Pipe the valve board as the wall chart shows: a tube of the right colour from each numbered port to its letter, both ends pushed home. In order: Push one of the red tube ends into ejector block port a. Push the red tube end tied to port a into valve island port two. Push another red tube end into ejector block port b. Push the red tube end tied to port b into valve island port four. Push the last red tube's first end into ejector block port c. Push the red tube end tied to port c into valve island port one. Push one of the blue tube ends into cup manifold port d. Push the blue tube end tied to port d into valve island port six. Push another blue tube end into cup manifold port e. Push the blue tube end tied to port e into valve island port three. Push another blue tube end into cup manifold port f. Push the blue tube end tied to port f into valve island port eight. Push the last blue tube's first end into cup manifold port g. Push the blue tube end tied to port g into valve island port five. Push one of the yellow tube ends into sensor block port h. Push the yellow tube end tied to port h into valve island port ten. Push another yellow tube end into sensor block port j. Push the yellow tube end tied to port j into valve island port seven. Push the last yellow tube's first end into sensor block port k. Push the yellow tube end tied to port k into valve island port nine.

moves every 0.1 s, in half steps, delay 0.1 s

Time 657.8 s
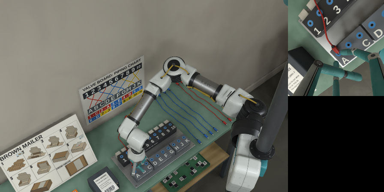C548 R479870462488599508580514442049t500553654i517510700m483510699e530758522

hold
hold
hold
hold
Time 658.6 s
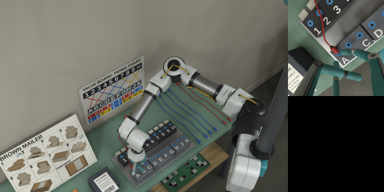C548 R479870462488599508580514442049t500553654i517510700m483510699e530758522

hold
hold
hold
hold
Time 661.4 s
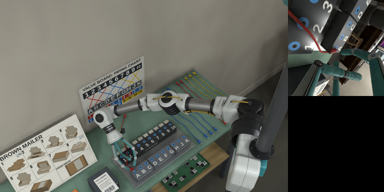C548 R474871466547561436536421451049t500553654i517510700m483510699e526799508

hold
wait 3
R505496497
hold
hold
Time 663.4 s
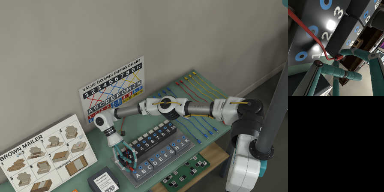C548 R474878466548561437537421451049t500553654i517510700m483510699e525803503

Ri495497501m504497501
hold
Ri495497500m505497501
Ri493496499m506497500
Ri493495498m506497499
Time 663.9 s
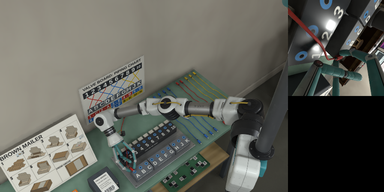C548 R474877466548561437537421451042t500553654i513508701m487507700e525803503

Ri493494498m507496498
Ri492493497m509495497
Ri491493497m510496497
Ri491493496m511497496
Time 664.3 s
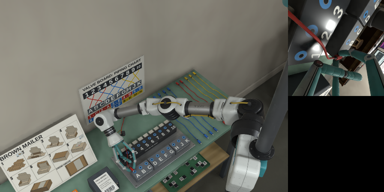C548 R474877466548561437537421451039t500553654i512507701m489505700e525803503

Rm512498496
hold
Rm512499497
Rm513500497
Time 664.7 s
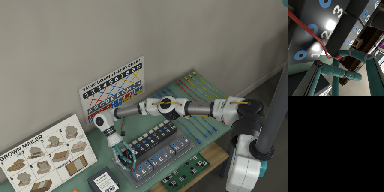C548 R474877466548561437537421451039t500553654i512506700m490505700e525803503

hold
R504488499501500502500
R505468497504500502500
R508452494510500508500
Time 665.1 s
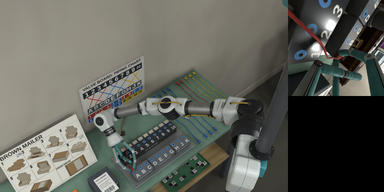C548 R474877466547562437537421451038t500553654i513504700m492505700e525803503

R514448488520500516500e536440594
R516454485529500526500e545434600
R521458477540500536500
R524460472548502543500
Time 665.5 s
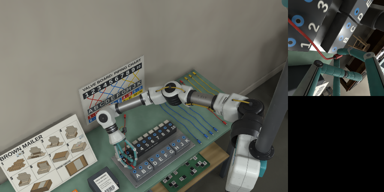C548 R476870465541573445544432442038t500553654i514501700m493506700e530793518

R530462466555502547500
R533468463559502552500
R532472462561500553500
R532476462561500553500
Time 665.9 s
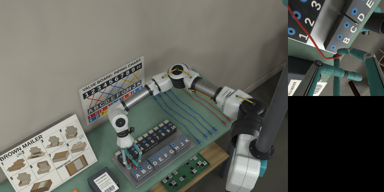C548 R478866462516595473558469425038t500553654i514501700m493506700e537776530

R532480462561500553500
R532484465563500552500
R528488467559500550500
R524492472557502546500
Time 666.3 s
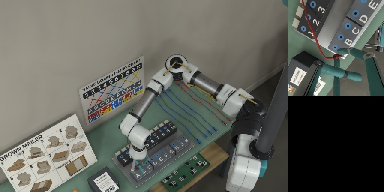C548 R482863458485599509561516422038t500553654i514501700m493507700e532758525

R519498478550502543500
R515504483545502540500
R506516494535502532500
R496526505527500523500e465516425
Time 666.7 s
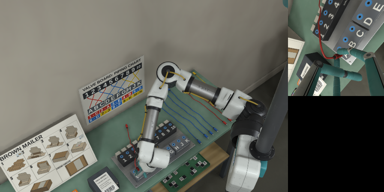C548 R483863457462585536551552432038t500553654i514501700m493507700e521751506

R488534515516500513500
R486532519509500506500
R488524515
hold
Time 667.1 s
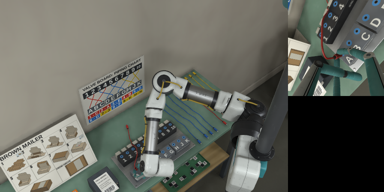C548 R481868460456578544547562437038t500553654i514501700m493507700e516754496

hold
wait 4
R501498497
hold
hold
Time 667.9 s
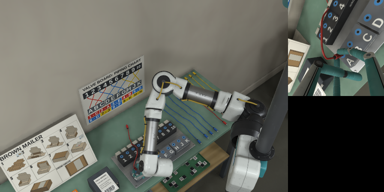C548 R480869461456578544547562437038t500553654i514501700m493507700e516755497

R498502497496500505500
R496504498491500508500
R496504498489500512500
R496504498489500512500e510522534
R498506497
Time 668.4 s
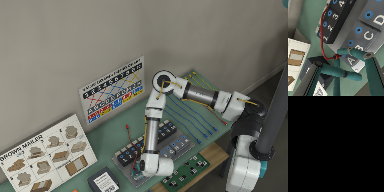C548 R479870460452578540544561434038t500553654i514501700m493507700e517756499

R499508498e508532526
R499510498e504526517
R501508497e502518513
R501506497
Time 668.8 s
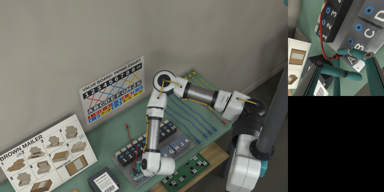C548 R479871460450578539542561433038t500553654i514501700m493507700e518760502

R502504496
hold
R502502499
hold
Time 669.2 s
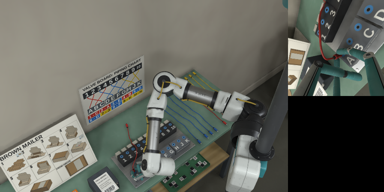C548 R478872460450578539542561433038t500553654i513500699m493507700e518761502

hold
hold
R504500499496500505500e507508517
R506500501492500513500e513518530
